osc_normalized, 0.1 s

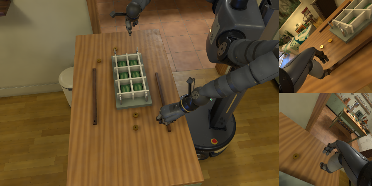R 572 -55 121, 0 0 -100, 27 -96 0, 34, tips 15 22 124, 24 71 126, 6 71 125, -10 40 66, -21 39 60. L 313 471 55, 0 0 -100, -99 -16 0, 25, tips 14 -25 125, 23 -65 126, 6 -65 125, -10 -42 58, -22 -41 53. Base. Camera 365 1006 930, 9 -61 -79, -99 -14 0

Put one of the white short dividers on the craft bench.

[0.000, 0.000, 0.000, 0.000, 0.000, 0.000, 0.31, 0.000, 0.000, 0.000, 0.000, 0.000, 0.000, 0.000, 0.000, 0.000, 0.000, 0.000, 0.000, 0.000, 0.000, 0.000, 0.087, -0.082, 0.069, 0.005, 0.000, -0.222, 0.31, 0.000, 0.000, 0.000, 0.000, 0.002, -0.006, 0.000, 0.000, 0.000, 0.000, 0.005, 0.012, 0.003, 0.002, 0.009, 0.000, 0.000, 0.000]
